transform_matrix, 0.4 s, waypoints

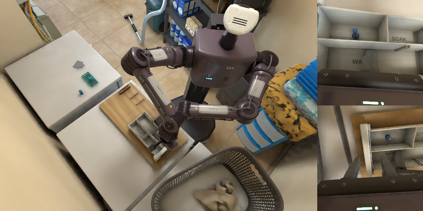R 481 -250 136, 0 -1 -100, -67 -74 0, 48. L 400 -308 41, 35 -49 -80, -71 -69 11, 0. Base. Camera 755 -295 1149, -44 0 -90, -7 100 3
right matrix: 0.741 -0.671 0.001 0.481 -0.671 -0.741 -0.006 -0.250 0.005 0.003 -1.000 0.136; gripper: 0.048
left matrix: 0.605 -0.713 0.354 0.400 -0.528 -0.693 -0.491 -0.308 0.595 0.110 -0.796 0.041; gripper: 0.000
base: 0.000 0.000 0.000

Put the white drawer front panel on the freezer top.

right matrix: 0.744 -0.668 0.001 0.483 -0.668 -0.744 -0.004 -0.236 0.003 0.003 -1.000 0.114
left matrix: 0.611 -0.709 0.352 0.400 -0.539 -0.698 -0.471 -0.308 0.580 0.098 -0.809 0.032
base: 0.000 0.000 0.001
